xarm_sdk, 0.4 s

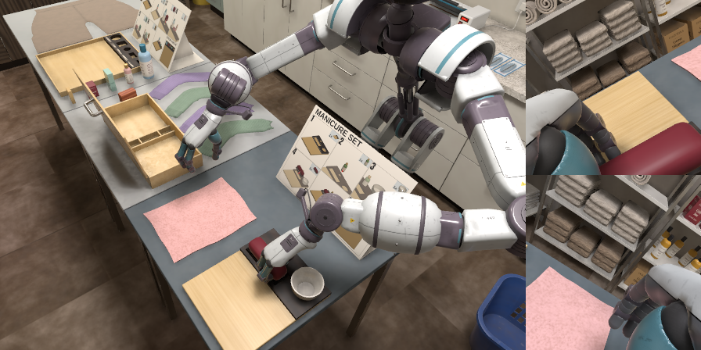R 732 -128 174, 0 0 -100, 100 0 0, 66, tips 21 15 153, 30 101 155, 6 101 155. L 719 250 61, 0 -11 -99, -100 0 0, 44, tips 22 -24 153, 30 -88 154, 6 -88 154. Base. Camera 1104 684 1064, -41 -54 -73, -82 57 3
right.set_servo_cartesian([732.0, -127.7, 174.4, -180.0, 0.0, 90.0])
right.set_gripper_position(472)
right.move_thumb(21.3, 14.6, 153.2)
right.move_index(29.6, 100.9, 154.7)
right.move_middle(5.9, 101.3, 154.5)
left.set_servo_cartesian([719.2, 250.2, 60.5, -179.8, -6.3, -89.8])
left.set_gripper_position(312)
left.move_thumb(22.0, -24.0, 153.3)
left.move_index(30.0, -88.0, 154.5)
left.move_middle(5.8, -88.0, 154.2)
base.move(0.0, 0.0, 0.0)

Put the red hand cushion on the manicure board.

right.set_servo_cartesian([731.9, -127.7, 174.3, -180.0, 0.0, 90.0])
right.set_gripper_position(473)
right.move_thumb(21.3, 14.4, 153.2)
right.move_index(29.6, 100.7, 154.8)
right.move_middle(5.9, 102.0, 154.5)
left.set_servo_cartesian([719.2, 250.1, 60.5, -179.8, -6.3, -89.8])
left.set_gripper_position(343)
left.move_thumb(22.1, -22.4, 153.5)
left.move_index(30.0, -90.4, 154.8)
left.move_middle(5.8, -90.0, 154.5)
base.move(0.1, 0.0, 0.0)
